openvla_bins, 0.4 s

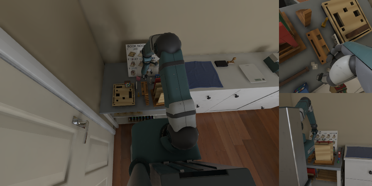R 93 -164 952, 56 21 80, -72 61 34, 23, tips 15 35 124, 23 72 100, 5 74 105. Base. Head -3 61. Camera 1651, 0 -48 -88

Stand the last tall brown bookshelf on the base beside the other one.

149 126 129 129 179 212 60 128 128 128 128 128 128 128 128 128 128 128 128 128 128
